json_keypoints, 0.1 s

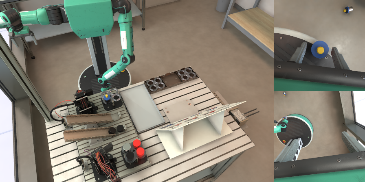R 294 -449 1059, -1 -1 -100, 0 -100 1, 110. L 265 32 297, 36 22 -91, 50 -87 -1, 63. Base. Camera 1523 53 1926, -61 12 -78, 21 98 -1
{"right": {"points": [295.8, -447.9, 1178.8, 294.4, -383.8, 1058.3, 294.4, -513.8, 1059.3]}, "left": {"points": [221.0, 5.7, 405.9, 285.7, -4.2, 297.0, 244.0, 67.9, 297.5]}, "base": [0.0, 0.0, 0.000]}

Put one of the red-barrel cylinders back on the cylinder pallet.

{"right": {"points": [295.8, -447.9, 1178.8, 294.5, -383.8, 1058.3, 294.5, -513.8, 1059.3]}, "left": {"points": [221.5, 5.4, 406.3, 277.8, 9.9, 297.5, 252.8, 53.0, 297.8]}, "base": [-0.1, 0.0, 0.000]}
